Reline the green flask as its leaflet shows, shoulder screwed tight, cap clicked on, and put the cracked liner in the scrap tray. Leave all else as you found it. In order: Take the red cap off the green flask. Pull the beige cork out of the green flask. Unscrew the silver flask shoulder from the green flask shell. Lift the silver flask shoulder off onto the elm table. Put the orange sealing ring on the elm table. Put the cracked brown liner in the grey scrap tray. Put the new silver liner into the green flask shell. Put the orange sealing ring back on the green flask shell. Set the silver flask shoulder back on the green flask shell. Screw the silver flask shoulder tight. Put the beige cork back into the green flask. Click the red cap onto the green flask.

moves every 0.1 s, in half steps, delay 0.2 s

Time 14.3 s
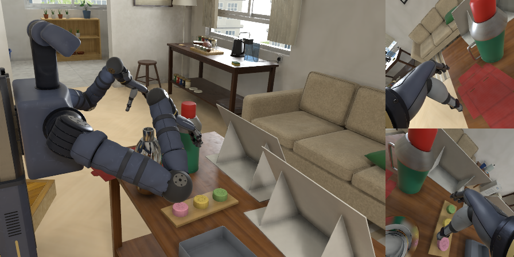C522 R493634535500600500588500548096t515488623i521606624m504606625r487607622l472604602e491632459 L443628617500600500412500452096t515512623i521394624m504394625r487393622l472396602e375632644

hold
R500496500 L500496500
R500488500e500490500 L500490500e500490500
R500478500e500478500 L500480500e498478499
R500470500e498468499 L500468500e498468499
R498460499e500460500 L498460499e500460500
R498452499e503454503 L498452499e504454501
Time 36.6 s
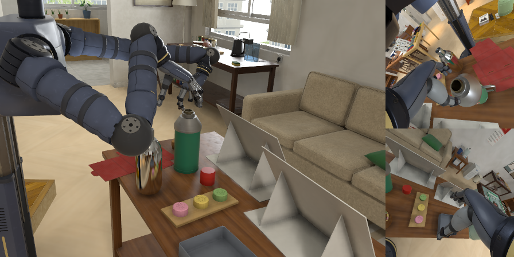C522 R490581496500600500598500520096t515488623i521606624m504606625r487607622l472604602e466578425 L498612588500600500569500572074t515498624i524409625m506409626r490459566l479460559e442564612

L500532503
L499538502t500496500i500505500m500504500
L498532499t500488500i500513500m500512500
L501520498m500512500
L501510498t500489500i500512500m500512500
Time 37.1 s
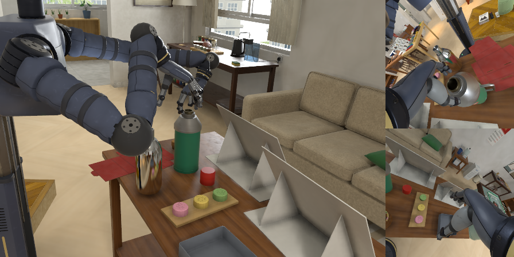C522 R490581496500600500598500520096t515488623i521606624m504606625r487607622l472604602e466578425 L498619589500600500569500572072t515497624i524410625m506410626r490459566l479460559e441567611

Lt500490500i500501500m500505500
Lt500501500i499500500m500501500
Lt500488498i499506499m500506498r500500499l500500499
Lt502476495i499514498m500512496r500500497l500500497
Lt502467492i498518497m499517495
L499502502t503464489i498520496m499518494r500500497
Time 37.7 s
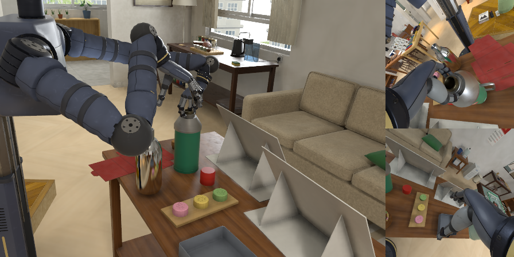C522 R490581496500600500598500520096t515488623i521606624m504606625r487607622l472604602e466578425 L498621588500600500569500572050t515486625i524421625m506422626r490459565l479460559e442568610

L500512503t503461488i498521496m500519494r500500497l501499498
L503524505m500519494l501499498
L505532507500496500500r500500497l500499498
L506540508502488501500l500500498
L506540508502476501500t503463488i498520496r500499497l500500498
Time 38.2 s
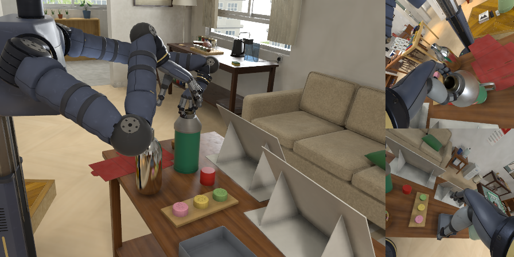C522 R489580496500600500598500520096t515488623i521606624m504606625r487607622l472604602e466578425 L498622588500600499569500572046t515484624i524421625m506423625r490459561l479460555e442568609

L506540508500466500500t504464489m500518494l500499498
L506540508501460498500t506465490i497518497r500499498l500499498
L508540507503458500500m499518495r500499498e469518536
L508540507503458500500t508466491
L508540507503458500500t508467491i496517497r499499499
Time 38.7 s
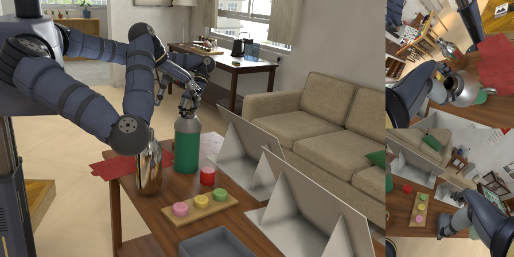C522 R488580496500600500598500520096t515488623i521606624m504606625r487607622l472604602e465578425 L498622589500600499552501586046t509483623i526422625m507422625r490459557l478459552e439570614

L508540507503458500500m499517495
L508540507502460501500
L508538507502474501500
Lt506465490i496518497m499518495r500499500
hold
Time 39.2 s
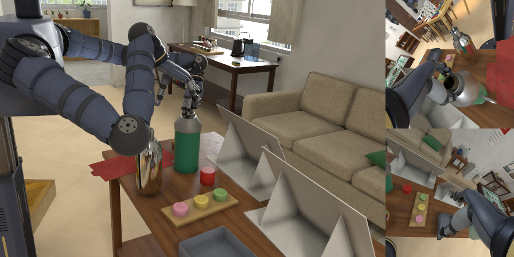C522 R488580496500600500598500520096t515488623i521606624m504606625r487607622l472604602e466578425 L498622589501600499518501598046t512483624i526422625m507422624r490458556l478458551e431572622

L506540505502498501500
L505536504502496501500
L502520501502482501500
L501506498502466501500
L500502497502454501500
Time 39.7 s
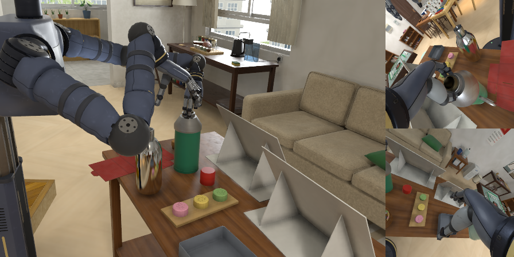C522 R488580495500600500598500520096t515488623i521606624m504606625r487607622l472604602e466578425 L498622589501600499513501599046t513484624i526422625m506423624r490457556l478458551e429573624

L497502497500444500500
L497502497501426498500e442498543
L500502497501412498500
L500504497498410499500
L500504497498414499500t505466491i498517497m500516495
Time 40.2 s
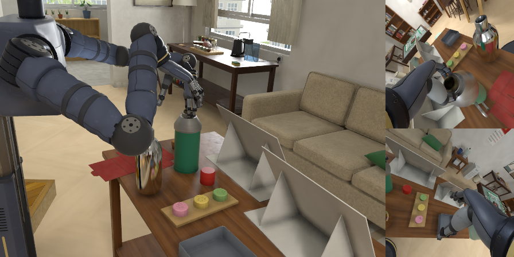C522 R490580496500600500598500520096t515488623i521606624m504606625r487607622l472604602e466578425 L498622589500600501474499597046t512484624i525422625m506423624r490457556l478458551e418573633

L500504497498418499500
L500504497498418499500t505467492m500516496
L501504496500416500500
L501504496500412500500
L501502496500408500500t506467492i497515498m500515496
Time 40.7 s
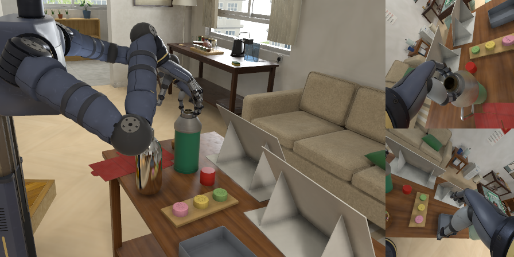C522 R489580496500600500598500520096t515488623i521606624m504606625r487607622l472604602e466578425 L498621589500600500409500541046t512484624i525423625m506423624r490457556l478458551e407572639

L503502497500406500500
L503502497500404500500t507468492
L503502497502404501500
L501500498502410501500t507469492m500514496
L501500498502424501500
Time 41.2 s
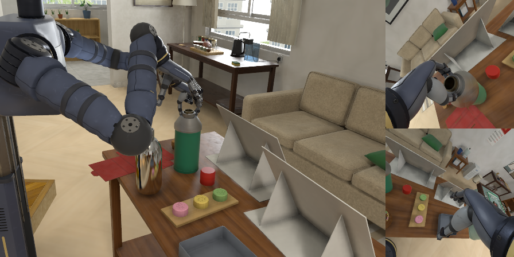C522 R489580496500600500598500520096t515488623i521606624m504606625r487607622l472604602e466578425 L498621589500600499409500458046t511485624i524423625m506423625r490457556l478458551e415579632

L501500498502444501500t503480497i499509499m500509498
L500500500502472501500t499496500i500502500m500501500
Lt498501500i500499500m500499500
L499500502t499502500i500498500m500497500
Lt499503500i500496500m500496500
